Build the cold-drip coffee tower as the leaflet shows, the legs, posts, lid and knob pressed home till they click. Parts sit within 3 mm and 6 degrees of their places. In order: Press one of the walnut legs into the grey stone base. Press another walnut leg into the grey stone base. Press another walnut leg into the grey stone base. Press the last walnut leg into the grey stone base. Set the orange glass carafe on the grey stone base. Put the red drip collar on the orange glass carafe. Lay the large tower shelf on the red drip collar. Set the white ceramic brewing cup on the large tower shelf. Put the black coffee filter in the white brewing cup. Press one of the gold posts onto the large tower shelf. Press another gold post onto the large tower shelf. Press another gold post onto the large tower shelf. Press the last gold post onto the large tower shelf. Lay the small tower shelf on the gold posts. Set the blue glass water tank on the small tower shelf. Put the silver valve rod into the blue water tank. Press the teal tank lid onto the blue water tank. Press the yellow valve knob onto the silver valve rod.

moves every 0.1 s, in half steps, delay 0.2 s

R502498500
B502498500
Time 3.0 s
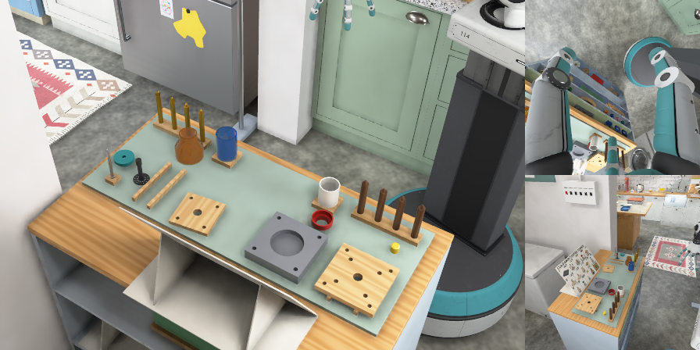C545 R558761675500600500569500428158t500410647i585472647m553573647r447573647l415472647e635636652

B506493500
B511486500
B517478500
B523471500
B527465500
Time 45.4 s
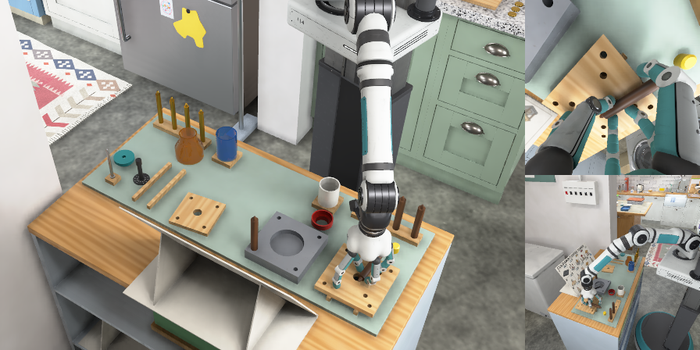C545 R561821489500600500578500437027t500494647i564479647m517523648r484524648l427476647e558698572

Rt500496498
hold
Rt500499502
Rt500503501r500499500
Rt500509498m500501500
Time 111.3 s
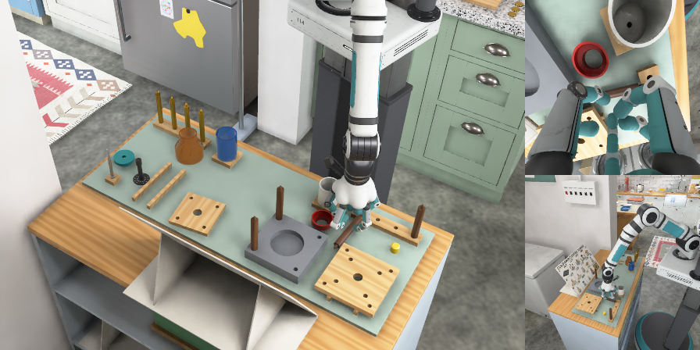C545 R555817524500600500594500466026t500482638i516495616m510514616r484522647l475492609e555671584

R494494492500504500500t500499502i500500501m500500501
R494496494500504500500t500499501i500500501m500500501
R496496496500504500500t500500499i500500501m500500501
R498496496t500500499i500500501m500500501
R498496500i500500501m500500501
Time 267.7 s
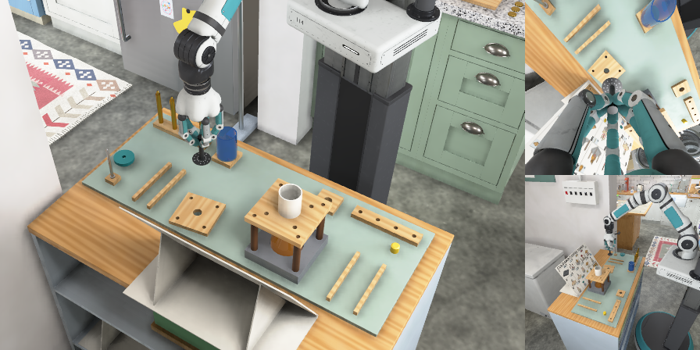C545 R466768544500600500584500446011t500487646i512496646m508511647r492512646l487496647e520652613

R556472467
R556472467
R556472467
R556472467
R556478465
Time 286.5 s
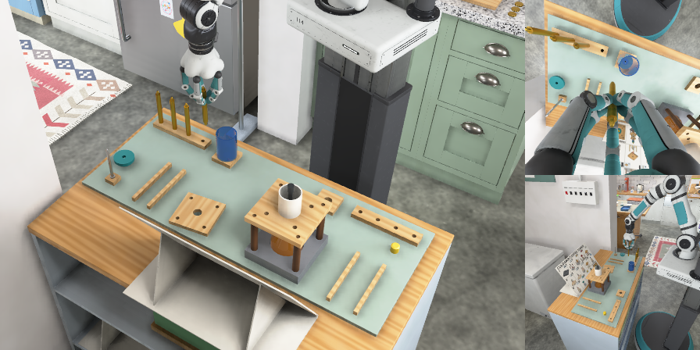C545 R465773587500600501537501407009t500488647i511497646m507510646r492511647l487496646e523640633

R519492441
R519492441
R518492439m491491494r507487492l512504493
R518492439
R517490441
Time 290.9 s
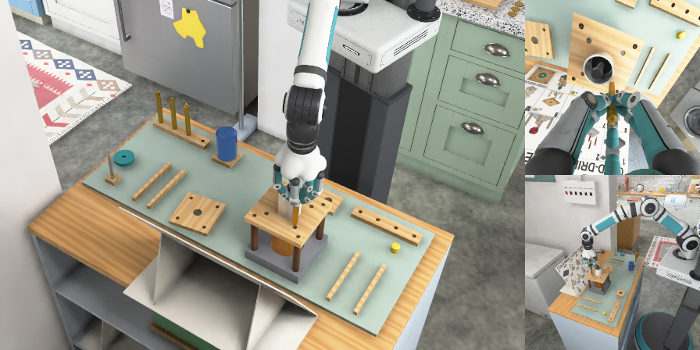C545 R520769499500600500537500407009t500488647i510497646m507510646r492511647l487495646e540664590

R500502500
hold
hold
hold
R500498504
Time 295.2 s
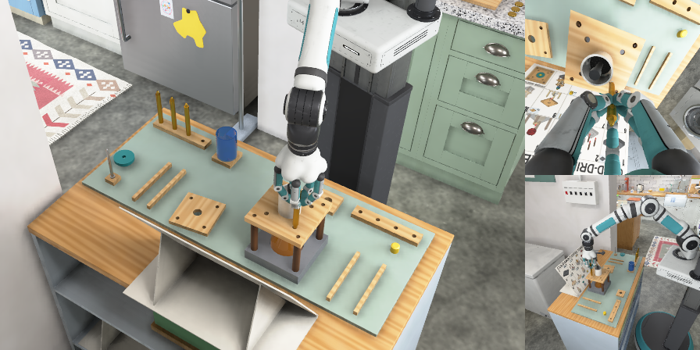C545 R520770499500600499537499407009t500488647i511496646m507510646r492511647l487496647e540664590

Rt499509495
R498498504t499509495
R498500506t499509495
R498502504t499509495i496501498r506485491
R500502502t499509495
R500504502t499509495
R500504502t499509495
R500502502t499509495
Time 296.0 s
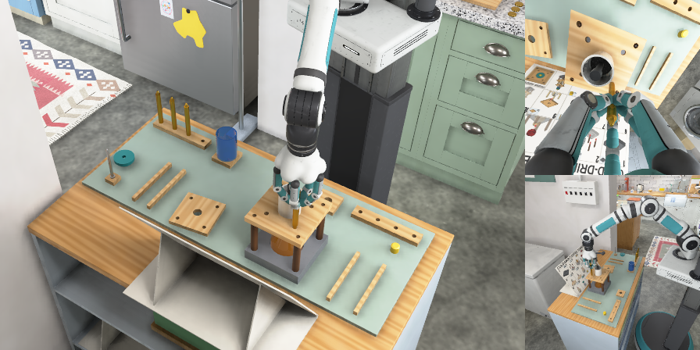C545 R520771499500600499537499407009t500488647i511497646m507510646r492511647l487496647e540665590

R500500502t499509495
Rt499509495
Rt499509495
Rt499509495
Rt499509495
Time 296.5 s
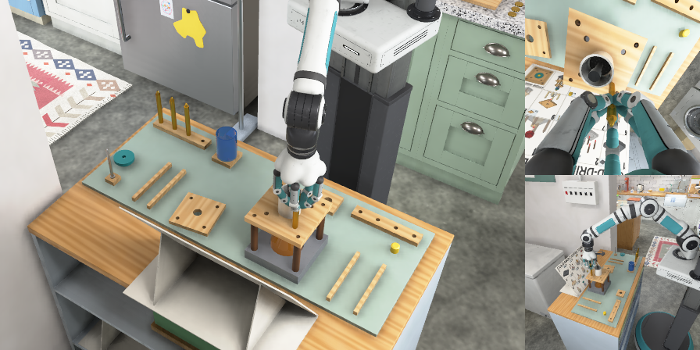C545 R520772498500600499537499407009t500488647i511497646m507510646r492511647l487496646e540665590

Rt499509495l513508491
Rt499509495
Rt499509495
Rt499509495
Rt499511493i493501496m490492493r509481487l518509487
R500498504t499515491i487503492m486488489r512477483l523511483
R500500504t498515490i486503491m486487488r513476482l523511482
R498502504t498515491i487503492r512477483l522511483
R498502504t498515491r511478484l521510485
R500502504t498515491
R500502504t498515491
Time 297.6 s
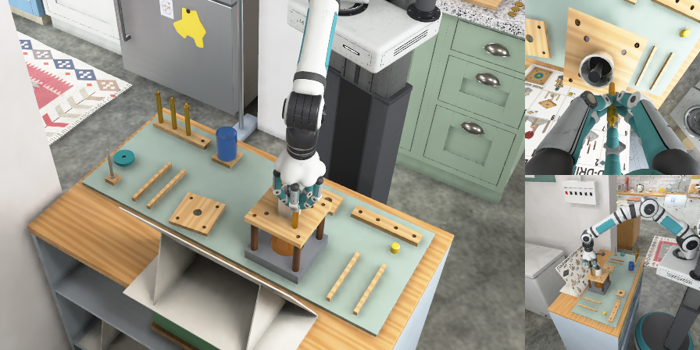C545 R520773499500600499537499407008t500489646i510497646m507509646r492511647l488496646e540665589

R500504504t498515491
R500506504t498515491
R500506504t498515491
R500506504t498515491
Rt498515491i488503493
R500506504502500500500t498515491
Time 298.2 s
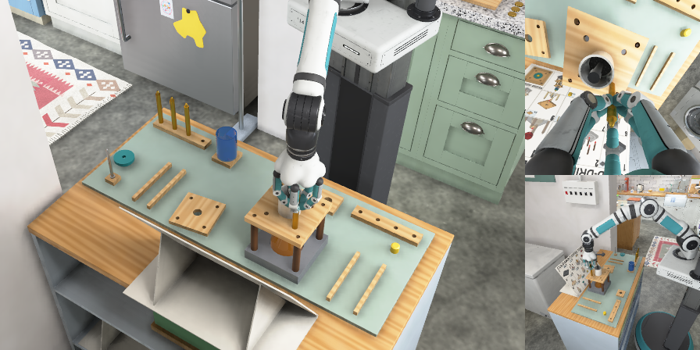C545 R520774498500600499537499407008t500489646i510497646m507509646r492511647l488496646e540666589

Rt498515491
Rt498515491
Rt498515491
Rt498515491
Rt498515491
Rt498515491
Rt498515491
R500504504t498515491
R500502504t498515491
R500498504t498515491
R500496504t498515491i489503494
R500494504t498515491r511477483
R500492504t498515491
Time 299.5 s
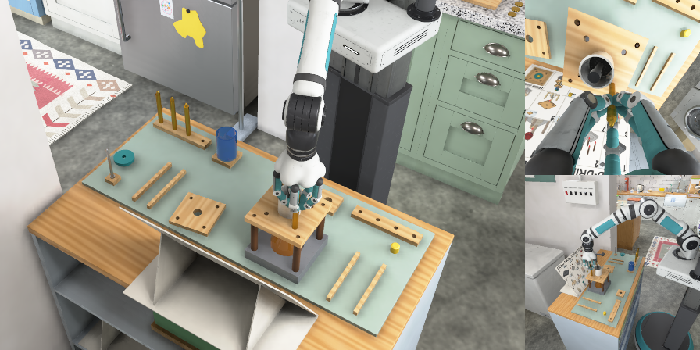C545 R520773498500600500537500407008t500489646i510497646m507509646r492511647l488496646e540666589

Rt498515490
Rt498515491m486488489l521511484
Rt498515491
Rt498515491
Rt498515491
Rt498515491
Rt498515491
Rt498515491
R500496504t498511493i491502495m489491492r509483488l516508489
R500498504t499504498i497501499m496497498r503494497l506503497
R500500504t500499500i501500500m500501500r499500500l499500500
hold
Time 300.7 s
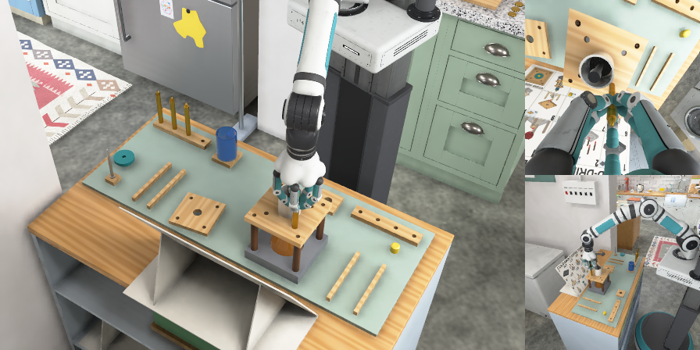C545 R520773499500600500537500407009t500489647i510497646m507510646r492511647l487496646e540666589

Rm500501499r500500499
Rt500499499i501499499m500501499r500500499l500500499
Rt500497499i503499499m502502499r499502499l498499499
Rt500492500i507497500m504505500r496505499l493498499
Ri507497501m504506500r495506499l492498500
Ri506498501m503504501r497503500l495499501
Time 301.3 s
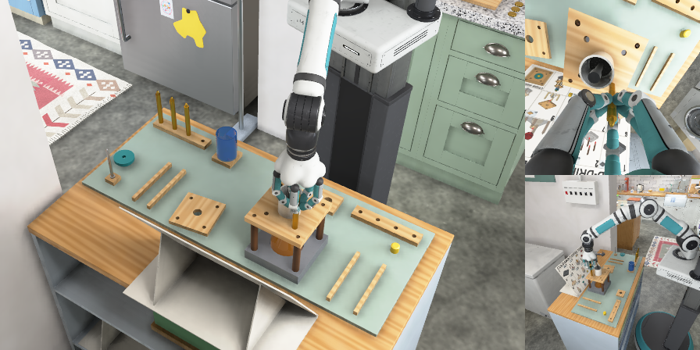C545 R520773499500600500537500407014t500486646i512496646m508512646r491514647l485495646e540666589

Rl499500501
R500494504
R500476504r501499500
R500452504l501500500
R499428510
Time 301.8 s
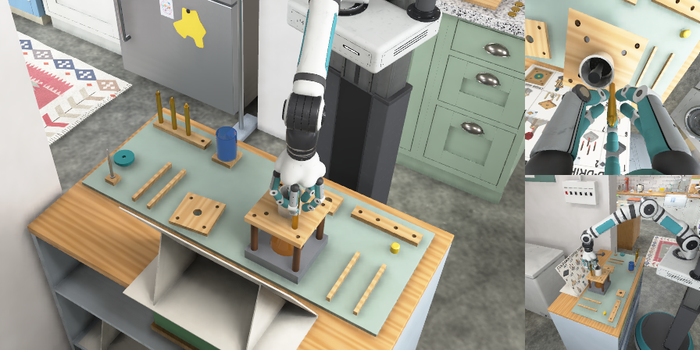C545 R520773499500600500537500407027t500479647i520494646m512517647r487518646l479493647e540666589

R491420521
R475438544
R458468567
R449488581502500500500
R449496583
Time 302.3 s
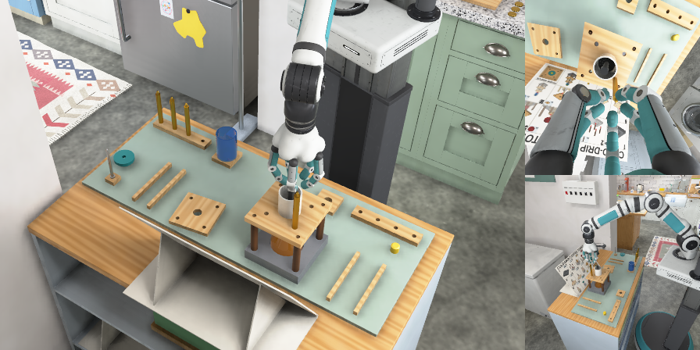C545 R517757503500600499537499407026t500479647i520494646m512517647r488517646l480494647e540657597

R453502583
R455508581
R455512581
R455514581
R455516583
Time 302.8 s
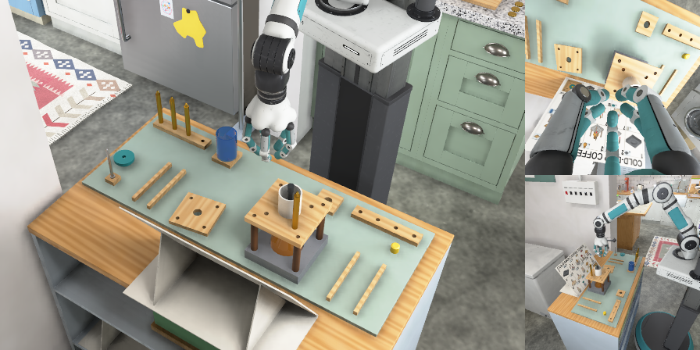C545 R504757524500600500537500407026t500479647i520494646m512517647r488517646l480494647e536647609

R457514583
R457514581
R457514581
R455516583
R455516583
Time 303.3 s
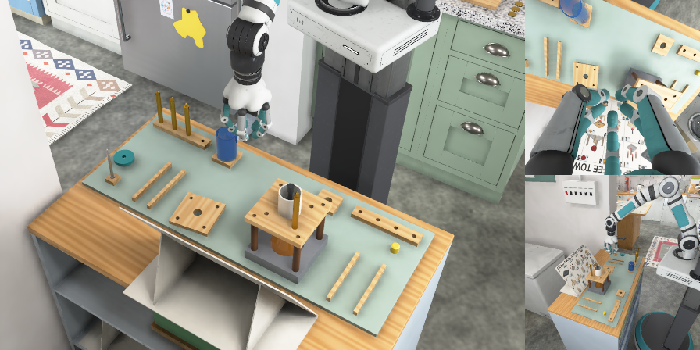C545 R491761546500600500537500407026t500479647i520494646m512517647r488517646l480494647e533642620

R455516583
R453514583
R453512583
R455512583
R455514583
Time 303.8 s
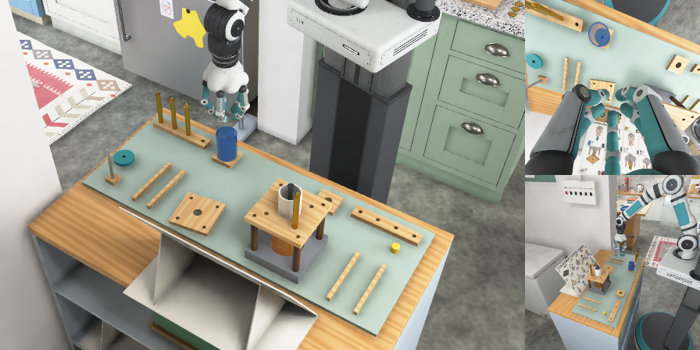C545 R478766567500600500537500407026t500479647i520494646m512517647r488517646l480494647e529640628

R457514585
R457514585
R457514583
R457516581
R457518579
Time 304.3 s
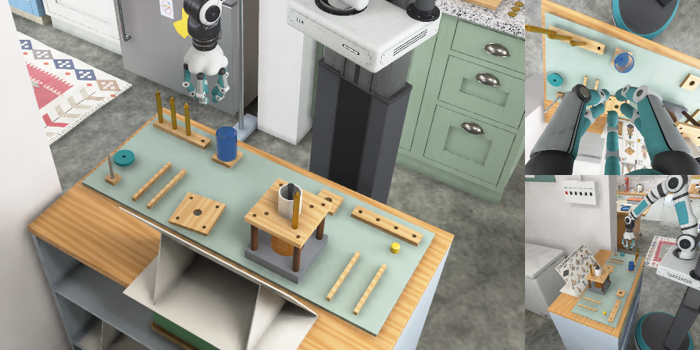C545 R465770589500600500537500407026t500479647i520494646m512517647r488517646l480494647e525639635

R456524575
R460534570
R469554554
R478570533
R487564519
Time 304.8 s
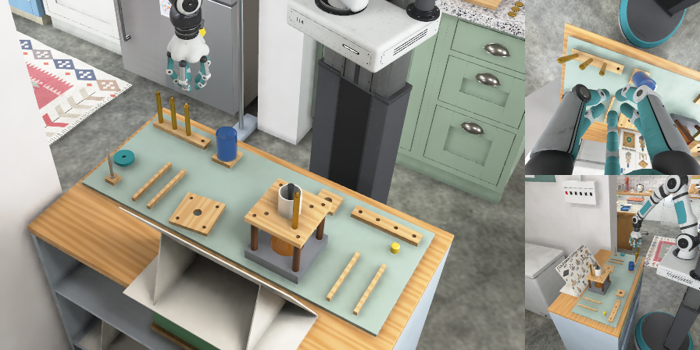C545 R453777609500600500537500407026t500479647i520494646m512517647r488517646l480494647e517641640

R495546512
R498528508
R502518506
R500520502
R500526500
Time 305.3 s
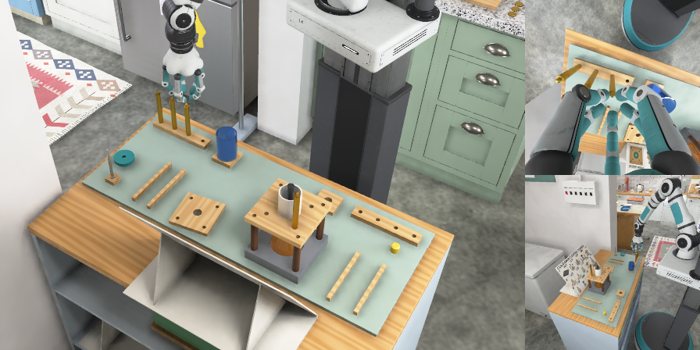C545 R449792615500600500537500407026t500479647i520494646m512517647r488517646l480494647e506648638

R500530500
R502530502
R504528502
R504526502
R504528502
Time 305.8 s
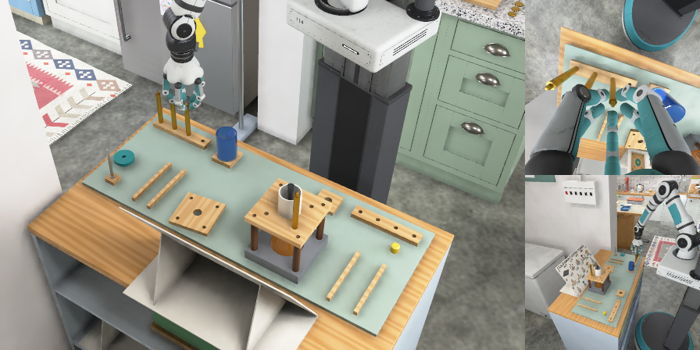C545 R449799615500600500537500407026t500479647i520494646m512517647r488517646l480494647e501652636

R502528502
R500522502
R500512502
R502504502
R502500502
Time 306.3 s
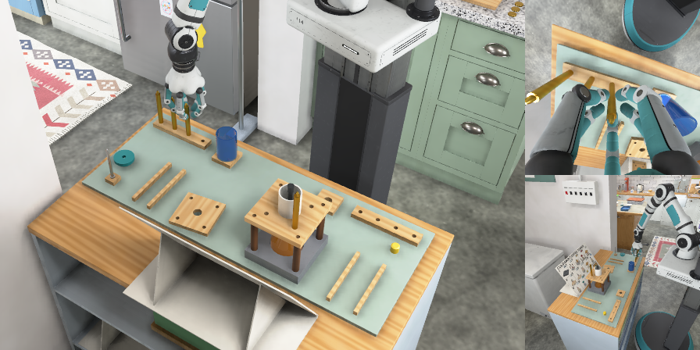C545 R449807615500600500537500407026t500479647i520494646m512517647r488517646l480494647e497656635

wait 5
R502500500
hold
hold
hold
R500498500t500504500i497501500m498497500r501498500l504501500
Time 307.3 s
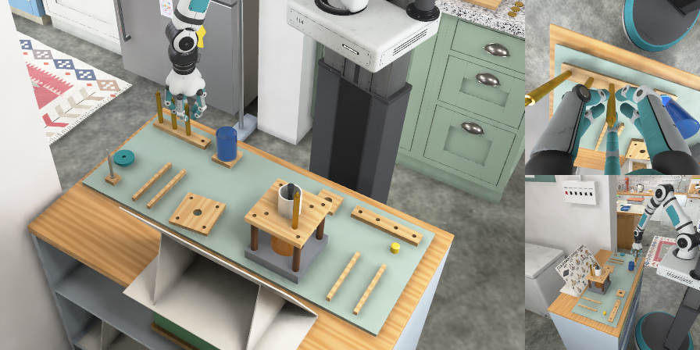C545 R450808615500600500537500407026t500479647i520494646m512517647r488517646l480494647e497657634

R500498498t500505500i496501500m497496500r502497500l505502500
Rt500505500i496501500m497495500r502497500l505502500
Rt500505500i495501500m497495500r503496500l505502500
Rt500505500i495501500m497495500l505502500
Rt500505500i495502500m497495500r503496500l506502500
Ri495502500m499499499r503496500l504501499
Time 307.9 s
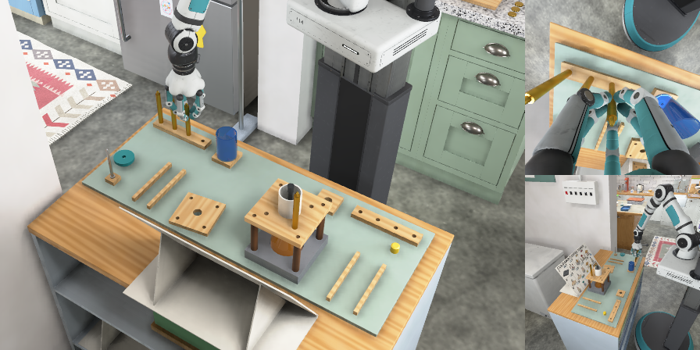C545 R449808614500600500537500407015t500486647i515495647m509512647r490513646l485496647e497657634

Rt500500499i495502500r502498500l501500499
Rt500504497i496501497m495494496r502497497l506502496
Rt500508496i492503494m492490494r505493495l511503494
Rt500511495i488504491m490487492r508490492l515505492
R500496502m491488492
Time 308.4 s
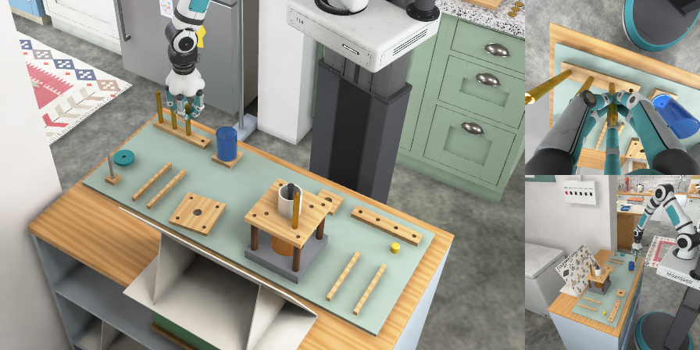C545 R450808614500600500537500407011t500487647i512496647m508511647r492511647l487496647e497657634

R500492502
R502490502r507490493l514504492
R502488500
R502488500
R500486502
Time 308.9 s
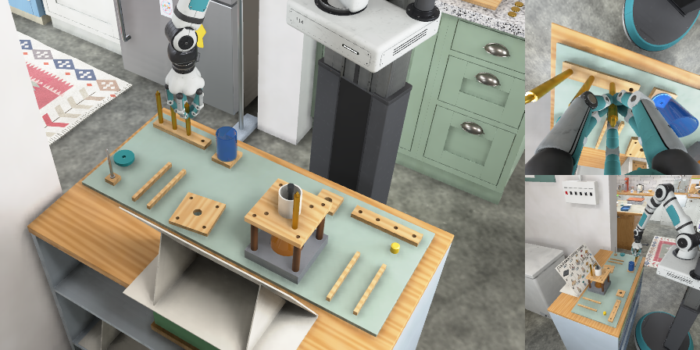C545 R449807614500600500537500407010t500489647i511496646m508510647r492511646l488497647e497656634

R500486502
R500486502
R500488500
R502490500
R502494502
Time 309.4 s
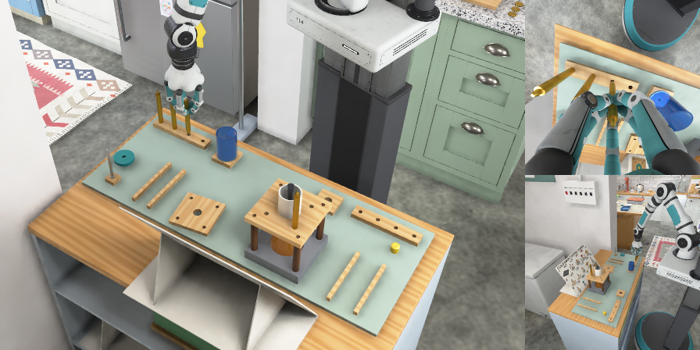C545 R449803614500600500537500407010t500489647i511496646m507510647r492511646l488497647e499654635

hold
hold
hold
R502484502
R502466502
R502448500
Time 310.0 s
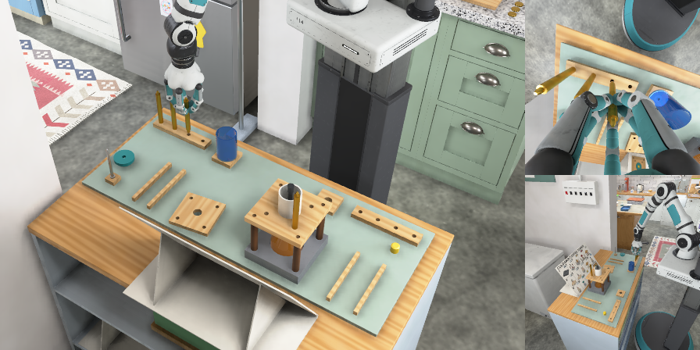C545 R449802614500600500537500407010t500489647i511496646m507510647r492511646l488497647e500654635

R504440498
R509440485
R514444471
R520448463
R524452463
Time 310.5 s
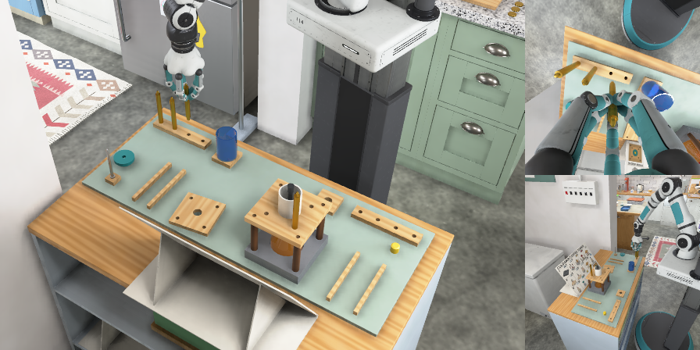C545 R451788612500600500537500407010t500489647i511496646m507510647r492511646l488497647e508647638

R526454462
R524454463500500498500
R524452463
R524452463
R528460458
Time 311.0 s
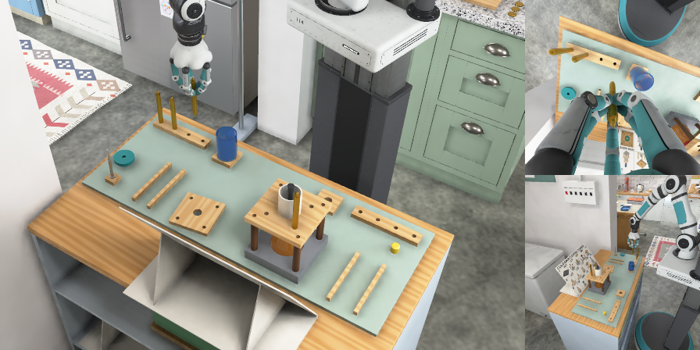C545 R457775601500600501537501407010t500489647i511496646m507510647r492511646l488497647e518641637

R531468456
R535480454i489503494m492488492r508490493l514505492
R539490452
R541496451
R541496451
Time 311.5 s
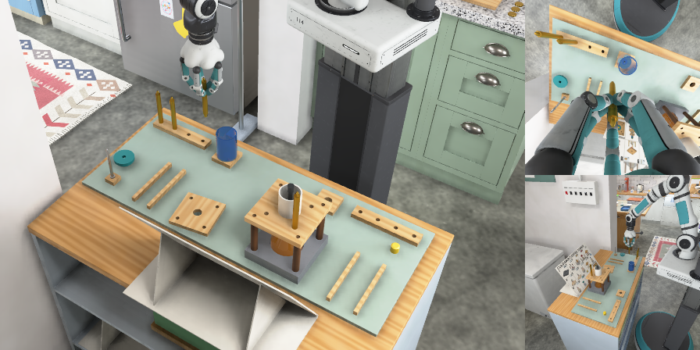C545 R465767589500600501537501407010t500489647i511496646m508510647r492511646l488497647e526638636

R539496450
R539494448
R539496450
R539496450
R539494452
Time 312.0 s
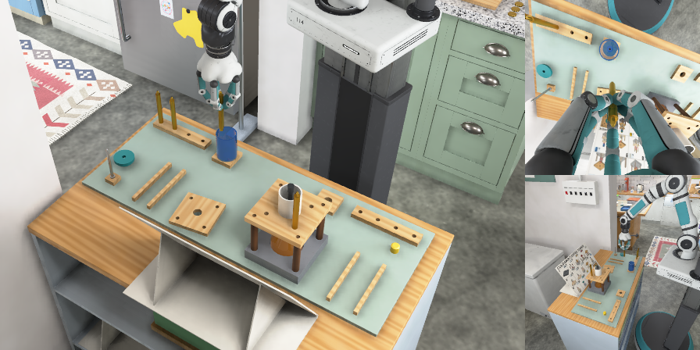C545 R477766574500600501537501407010t500489647i511496647m508510647r492511646l488497647e529638632

R539494452
R539496452
R539496450
R539496450
R541496449
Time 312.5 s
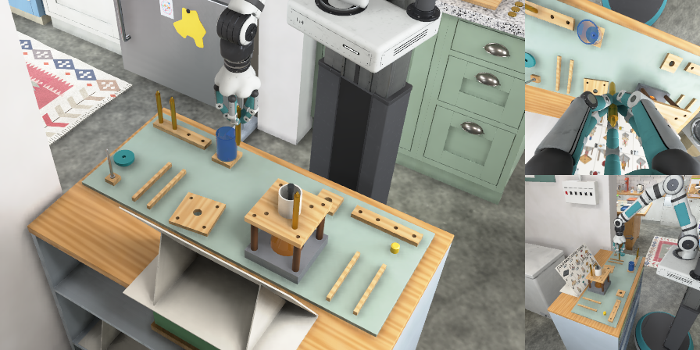C545 R487766560500600501537501407010t500489647i511496647m508510647r492511646l488497647e532639626

R541494451
R541494451
R539496454
R539498456
R542498457
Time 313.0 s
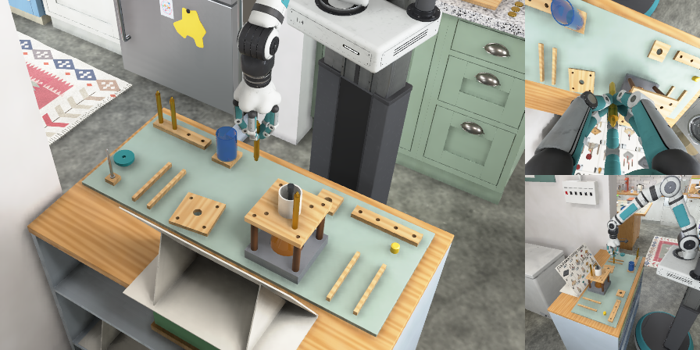C545 R499765545500600501537501407010t500489647i511496647m508510647r492511646l488497647e535642620

R546498459
R548498461
R550498463
R550498465
R552498465
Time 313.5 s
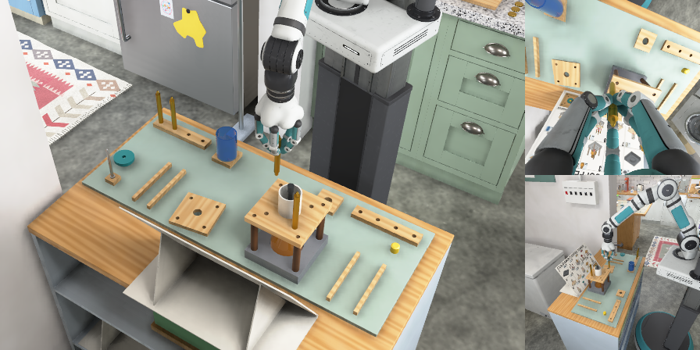C545 R511765533500600501537501407010t500489647i511496647m508510647r492511646l488497647e539644613

R552500463
R552500461i489504493m491489493
R543500455
R535502454
R524502461
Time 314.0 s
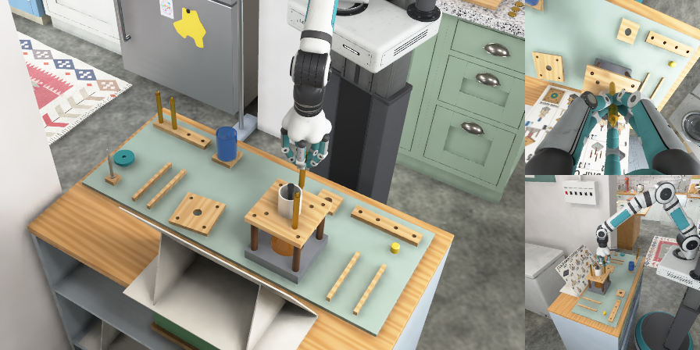C545 R525766522500600501537501407010t500489647i511496646m508510648r492511646l488497647e543647607

R514502473
R507502488
R502502498
R500504504
R500506506
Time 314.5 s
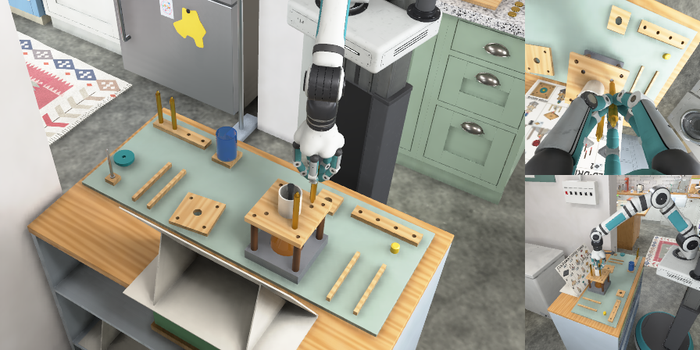C545 R530767514500600501537501407010t500489647i511496646m508510648r492511646l488497647e545652601

R500506504
R498506502
R498504502
R500502504
Rm490489492r507490493
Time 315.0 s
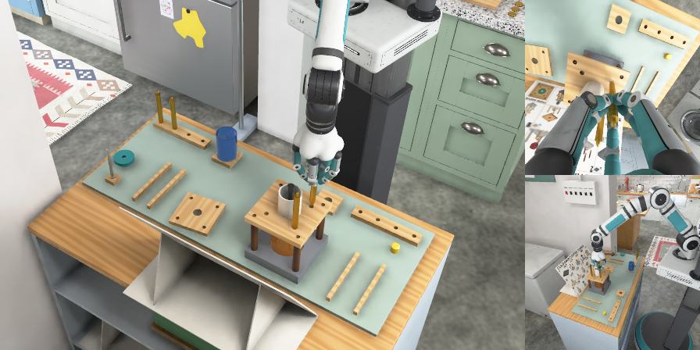C545 R530769514500600501537500407010t500489647i511496646m508510648r492511646l488497647e545653600

hold
R500498502
hold
hold
hold
hold
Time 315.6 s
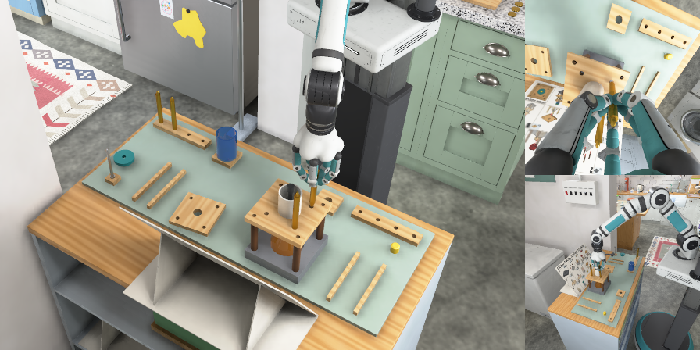C545 R530770514500600500537500407010t500489647i511496646m508510648r492511646l488497647e545653600

hold
hold
R498496506
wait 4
R500500502
R498502504
R498502504
R500502504
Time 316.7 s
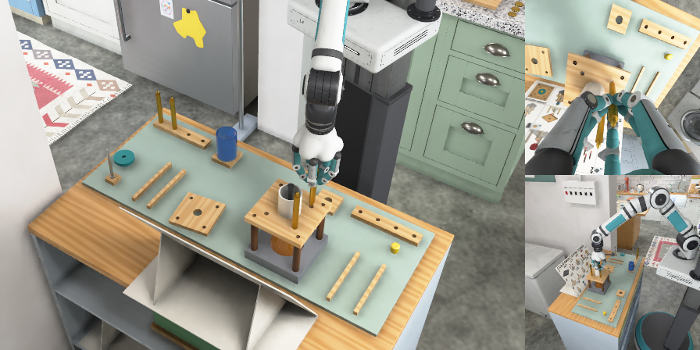C545 R530770514500600500537500407010t500489647i511496646m508510648r492511646l488497647e545653600

R500504504
R500504504
R500502504
R500502506
R498504506
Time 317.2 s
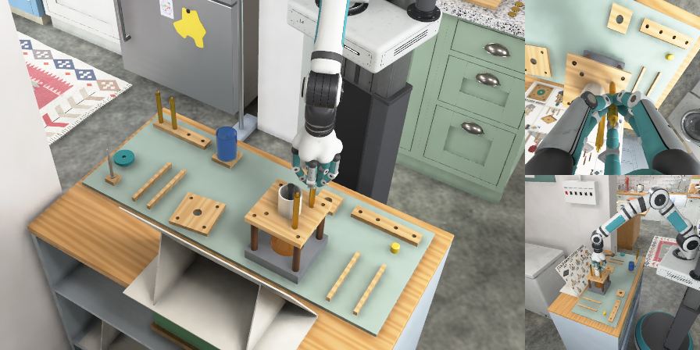C545 R530771514500600500537500407010t500489647i511496646m508510648r492511646l488497647e544654599

hold
R498500504
hold
hold
hold
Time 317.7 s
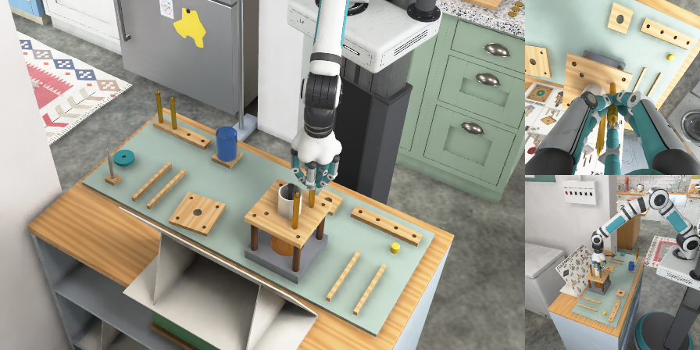C545 R529772515500600500537500407010t500489647i511496646m508510648r492511646l488497647e544654599

hold
R500498504
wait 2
Rt500511493i487505492m489486489r509488491l516506490
R500500502t500515491i482506488m485481485r512484487l521507486
R502502502t500515490m485481484l522508484
R502502502i482506487r513483486
R502502502
R500504502
R500504504
